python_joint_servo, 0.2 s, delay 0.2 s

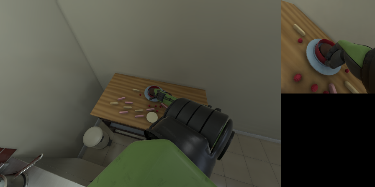R joints -21 42 90 -44 68, 367 -491 939, 7 -7 -99, 73 -68 10, 0, tips 15 41 123, 24 53 125, 7 53 124, -10 40 63. Torso joints 944. Base. Camera 103 -50 1689, 42 -40 -82, -68 -73 0
arm.servo_j([-0.364, 0.740, 1.579, -0.769, 1.186])
arm.gripper.move(0.000)
arm.move_thumb(0.015, 0.041, 0.123)
arm.move_index(0.024, 0.053, 0.125)
arm.move_middle(0.007, 0.053, 0.124)
arm.move_ring(-0.010, 0.040, 0.063)
torso.move(0.944)
base.move(0.000, 0.000, 0.000)

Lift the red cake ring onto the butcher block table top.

arm.servo_j([-0.331, 0.781, 1.662, -0.840, 1.187])
arm.move_thumb(0.018, 0.065, 0.112)
arm.move_index(0.021, 0.040, 0.120)
arm.move_middle(0.005, 0.042, 0.118)
arm.move_ring(-0.010, 0.042, 0.059)
